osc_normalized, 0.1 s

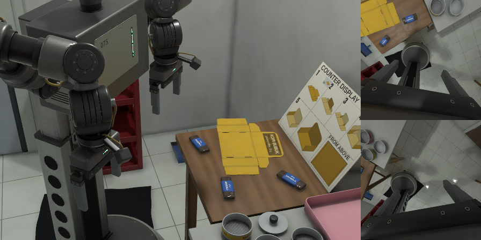R 400 -465 426, 0 0 -100, 0 -100 0, 110. L 315 -29 376, 0 0 -100, 0 -100 0, 110. Camera 910 -1063 1142, -38 72 -57, 88 47 1

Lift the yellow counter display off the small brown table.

[0.014, 0.024, -0.014, 0.045, -0.036, -0.004, -1.00, -0.003, 0.016, -0.013, -0.001, 0.047, 0.037, -1.00]
